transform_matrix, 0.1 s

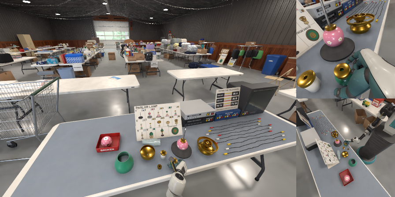R 448 -400 763, 73 0 -68, 0 -100 0, 48, tips 15 4 124, 15 90 125, 6 44 74, -10 40 66, -22 39 59. Base. Camera 80 -40 1530, 81 -35 -47, -40 -92 0
matrix: 0.684 -0.003 0.730 0.448 -0.001 -1.000 -0.003 -0.400 0.730 0.001 -0.684 0.763; gripper: 0.048; thumb: 0.015 0.004 0.124; index: 0.015 0.090 0.125; middle: 0.006 0.044 0.074; ring: -0.010 0.040 0.066; little: -0.022 0.039 0.059
base: 0.000 0.000 0.000

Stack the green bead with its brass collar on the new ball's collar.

matrix: 0.684 -0.003 0.729 0.448 -0.001 -1.000 -0.003 -0.400 0.729 0.001 -0.684 0.763; gripper: 0.045; thumb: 0.015 0.009 0.124; index: 0.015 0.084 0.125; middle: 0.006 0.044 0.073; ring: -0.010 0.041 0.066; little: -0.021 0.039 0.059
